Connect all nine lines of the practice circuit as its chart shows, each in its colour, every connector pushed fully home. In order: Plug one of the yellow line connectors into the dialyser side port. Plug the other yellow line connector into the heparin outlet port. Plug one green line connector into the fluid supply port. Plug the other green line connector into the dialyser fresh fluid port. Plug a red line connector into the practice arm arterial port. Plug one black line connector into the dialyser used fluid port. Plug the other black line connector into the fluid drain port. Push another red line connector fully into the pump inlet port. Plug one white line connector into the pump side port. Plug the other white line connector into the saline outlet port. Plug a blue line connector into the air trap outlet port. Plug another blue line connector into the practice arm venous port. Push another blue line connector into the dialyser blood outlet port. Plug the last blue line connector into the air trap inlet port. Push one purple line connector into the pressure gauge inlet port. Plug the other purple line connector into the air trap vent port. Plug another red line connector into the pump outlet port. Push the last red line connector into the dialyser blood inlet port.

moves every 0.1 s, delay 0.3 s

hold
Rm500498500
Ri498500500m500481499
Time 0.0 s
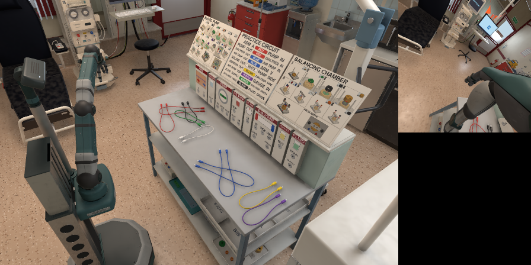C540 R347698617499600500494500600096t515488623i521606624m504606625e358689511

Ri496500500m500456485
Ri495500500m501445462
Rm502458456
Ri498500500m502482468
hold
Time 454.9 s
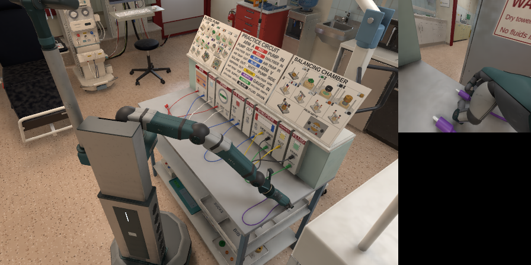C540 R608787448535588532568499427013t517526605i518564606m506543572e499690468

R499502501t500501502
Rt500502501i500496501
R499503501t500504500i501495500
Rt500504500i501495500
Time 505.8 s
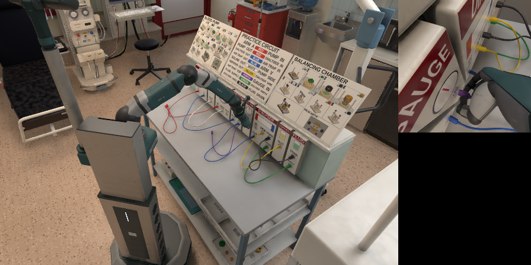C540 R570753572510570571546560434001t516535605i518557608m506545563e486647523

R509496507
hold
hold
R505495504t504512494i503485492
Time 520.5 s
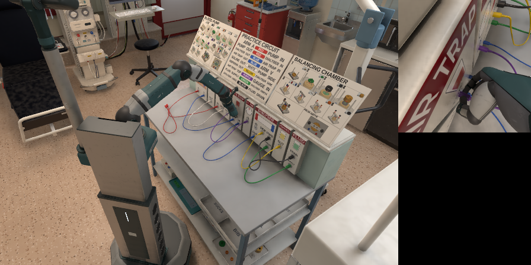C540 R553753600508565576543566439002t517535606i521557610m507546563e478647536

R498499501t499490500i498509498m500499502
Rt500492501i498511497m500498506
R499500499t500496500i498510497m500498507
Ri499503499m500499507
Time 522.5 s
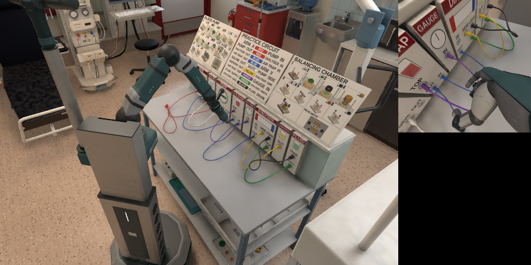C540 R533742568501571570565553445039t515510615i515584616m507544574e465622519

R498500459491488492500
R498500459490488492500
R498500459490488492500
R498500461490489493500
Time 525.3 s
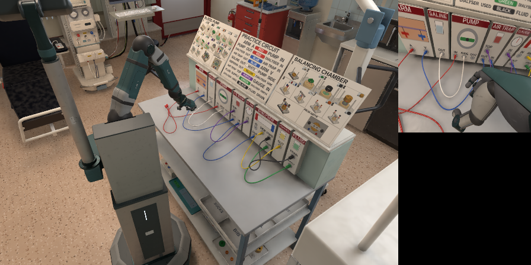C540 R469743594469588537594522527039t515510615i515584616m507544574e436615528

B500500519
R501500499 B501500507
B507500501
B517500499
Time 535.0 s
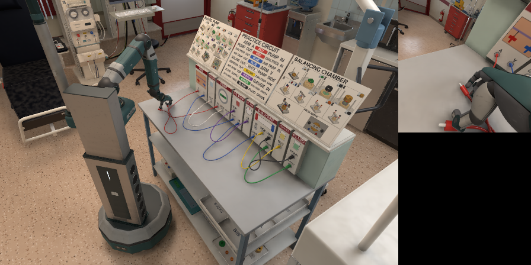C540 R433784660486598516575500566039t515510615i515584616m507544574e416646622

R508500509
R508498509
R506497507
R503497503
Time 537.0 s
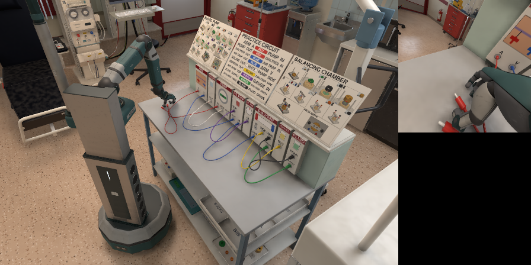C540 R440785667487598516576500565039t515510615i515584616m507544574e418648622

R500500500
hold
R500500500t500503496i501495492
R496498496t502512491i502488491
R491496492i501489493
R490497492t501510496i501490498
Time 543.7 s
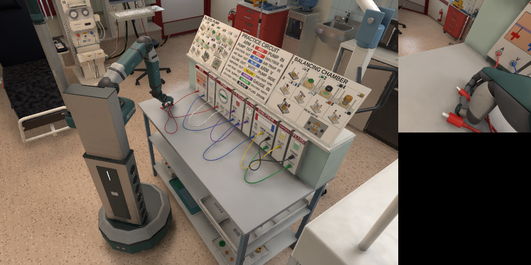C540 R437788664487598516576500565002t518534605i519557607m507544570e418650623

hold
Rm500500497
hold
hold
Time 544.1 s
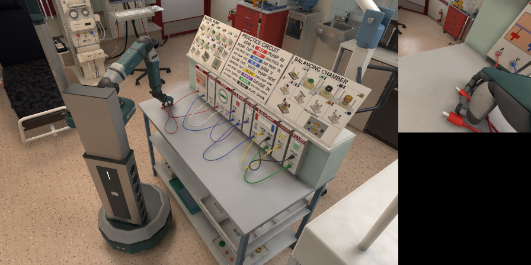C540 R437788664487598516576499565001t518534605i519557607m507544566e418650623

R500502499503505503500m500501498
R500503499506510505500
R500503499508512506500
R500504499510513507500
R499504500511514507500
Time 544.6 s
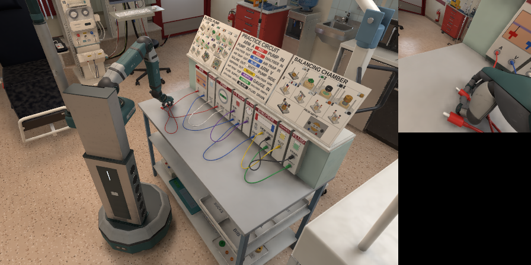C540 R437788664485596522580499560002t517534605i519557607m507545563e418651623

R499504500512514507500
R499504500513513506500
R498504500513512506500
R498504500513510505500
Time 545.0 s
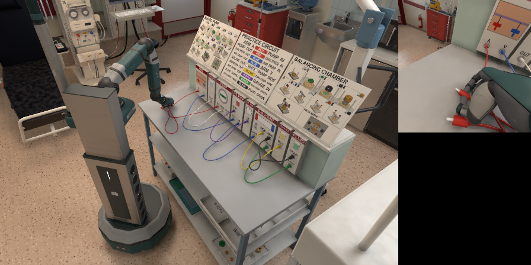C540 R437787664482590540590499543001t517535605i519557607m507545563e420654624

R499504500511508504500
R499504500507505503500t501506498i501492497
hold
hold
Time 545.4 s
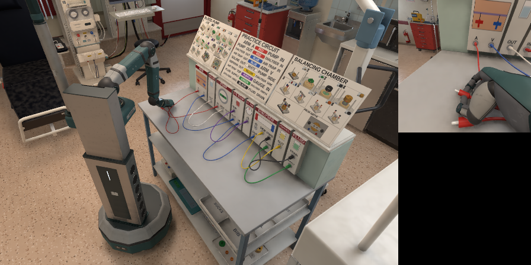C540 R437787665483579559596499528000t517536604i519557607m507545563e421660626

hold
hold
hold
hold
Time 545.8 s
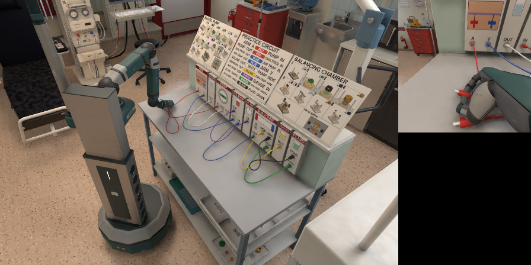C540 R437787665483578560596499527000t517535605i519557607m507545563e421661626

hold
Rt502511495i503488494m500500501
Rt503517491i504482489
Rt503518490
Rm500500499
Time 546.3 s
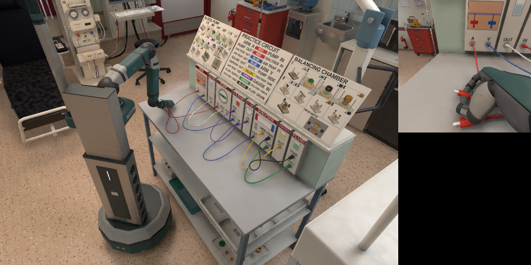C540 R437787665483578560596499527001t517535605i519557607m507545563e421660626

hold
hold
hold
hold
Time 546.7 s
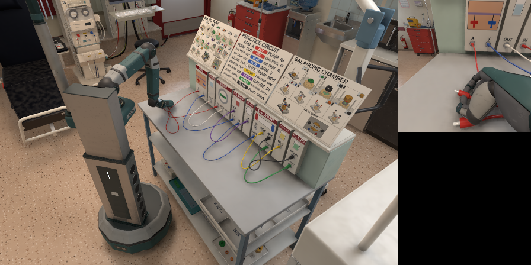C540 R437787665483578560596499527000t518535605i519556607m507545563e421661626

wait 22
R499501501501500500500
R499497502503501500500
R498492503505501499500
R498486504508501499500t502517491
R499480505510502499500t502513494i503486493m500501499
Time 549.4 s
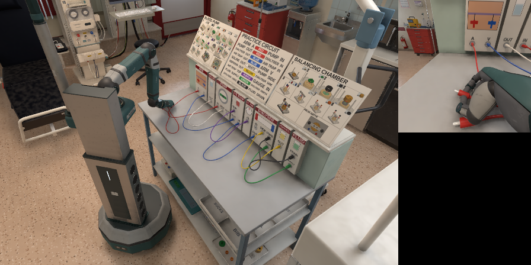C540 R437787665484578561596499527000t518535605i519557607m507545563e421661626

R499475507512503499500t501509496i502490495
R500470509515503499500t501508496i502491495
R500467509516504500500t502510495i503488493
R500463509518504502500t502512494i503487492m500500501
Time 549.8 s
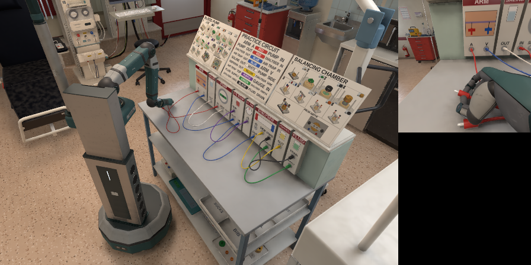C540 R436780667487570570597494524001t517535605i518557608m507545562e420659626

R500460509519504502500t502514493i503485491
R502457509519503503500t503516491i504484489
R504455508519503504500t503518490i504482488
R506454506519503504500t503519489i504481487
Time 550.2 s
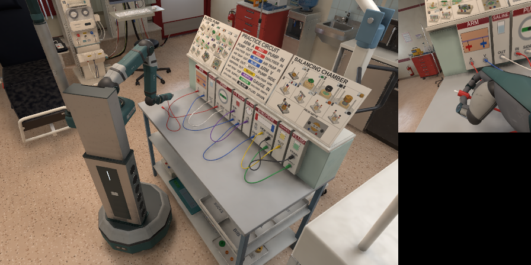C540 R437762672490548587598490516001t517535605i518557608m507546562e418654626

R507453505518503504500
R507452503518502504500
R507450502518502504500
R507448502518501504500
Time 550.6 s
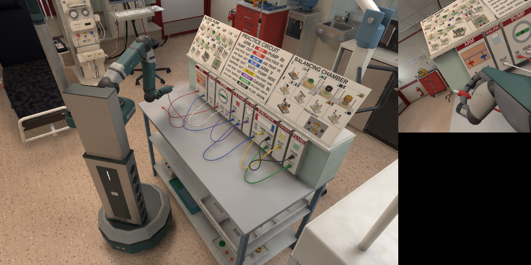C540 R438744675492525596599493510001t517535605i519556608m507546563e416646622

R507447501517501504500
R508447501516500503500
R508446500515500502500
R507447499514500502500
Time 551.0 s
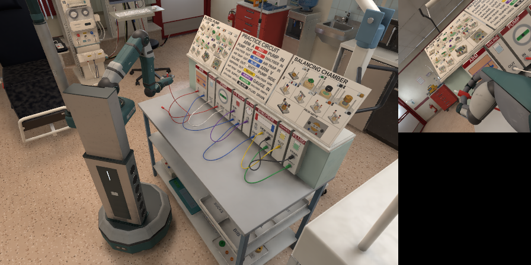C540 R442718676494497600600498506001t517535605i519556608m507546563e413636616

R506447498514499502500
R504447498514499502500
R503447498513498501500
R503451498511499501500
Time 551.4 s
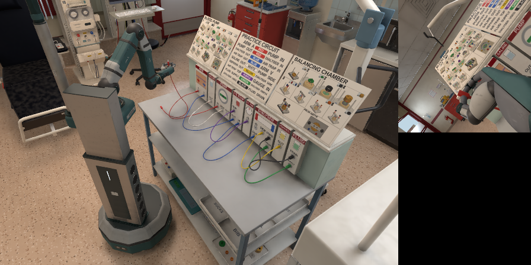C540 R445694676494476597600500506001t517535605i519556608m507546563e408624608

R504458498510499501500
R503466499509499501500
R502473501507499501500t503517491i504483489
R502478501505499500500t502513493i503487492m500500499
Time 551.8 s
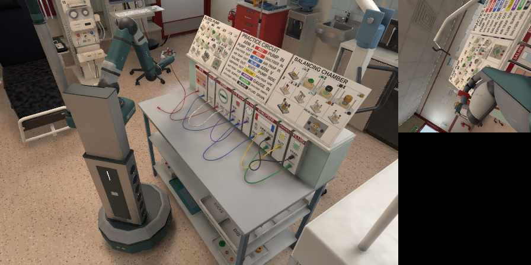C540 R446675675493461592600500508001t517535605i519556608m507546563e402615598

R502483500504499500500t502509496i502490495
R502490500i502491495
R501497500501500500500
Rt501509496
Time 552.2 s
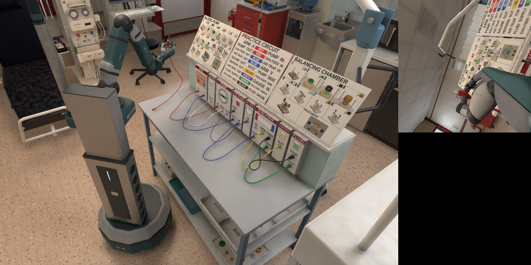C540 R447663675491452587599501510001t517535605i518556608m507546562e399612594

hold
hold
hold
hold
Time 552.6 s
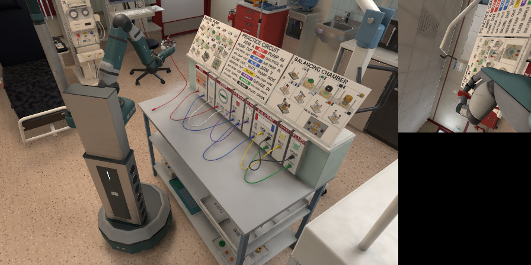C540 R447662675491451587599500510002t517535606i519557609m507546562e399612594

hold
hold
hold
hold
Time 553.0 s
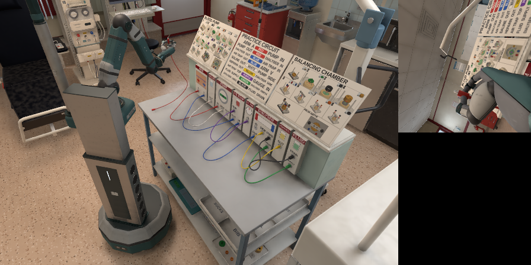C540 R447662675491451587599500510002t517535606i519557609m507546562e399612594

hold
hold
hold
hold
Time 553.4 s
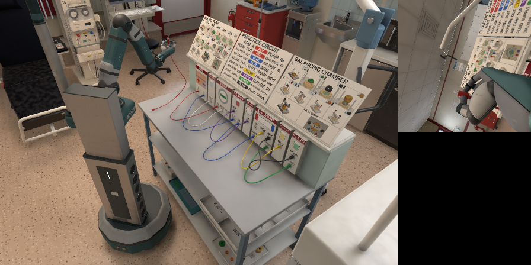C540 R447662675491451587599500510002t517535606i519557609m507546562e399612594

hold
hold
hold
hold
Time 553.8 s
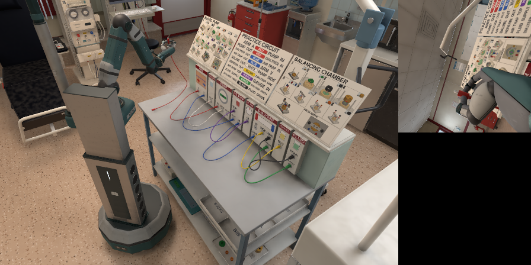C540 R447662675491451587599500510002t517535606i519557609m507546562e399612594

hold
hold
hold
hold
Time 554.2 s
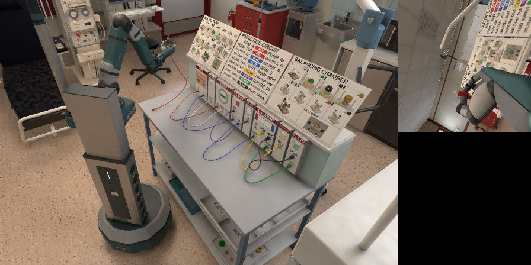C540 R447662675491451587599500510002t517535606i519557609m507546562e399612594

hold
R501493500
R502486499499500501500
R503479497499501501500
R503474495499501501500
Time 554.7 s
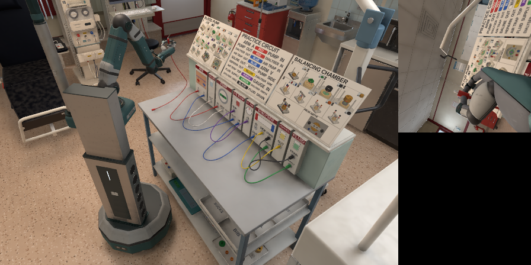C540 R447661675491452587599501510002t517535606i519557609m507546562e399611593

R504467494499501501500
R505460492499502502500
R508451491498502502500
R511445491498503502500
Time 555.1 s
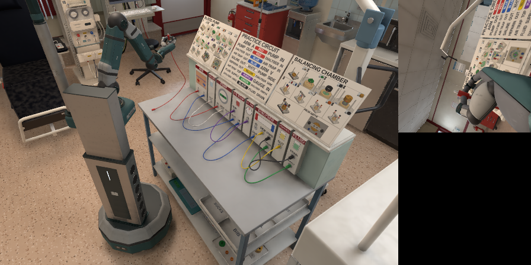C540 R448650673493453588600502509002t517535606i519557609m507546562e393606584

R511444489498503502500t502510496i501490494m500500501
R511447487499503502500t502512494i502488492
R514450485499504502500t503514493i503486491
R519452483499505502500t503513493i503487492
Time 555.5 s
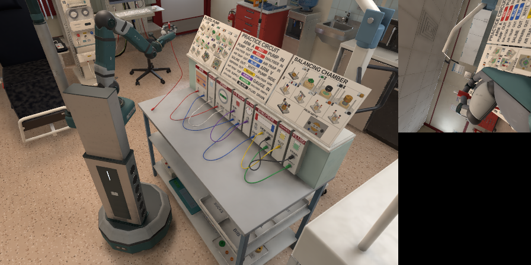C540 R452631670497454589600505506002t517535606i519557609m507546562e381601567

R523454480499507501500t503514493
R526457476499508501500t502516492i503485490
R527460472499508501500t502517491i504483489
R527464468500509501500t502519489i504482487
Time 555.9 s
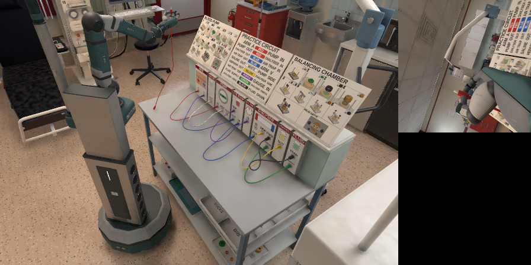C540 R458610664504456589600508500001t518535606i518556608m507546563e373600557

R528470464500510500500t503519489
R529475460500511500500
R531479458500511500500
R532483457501512500500
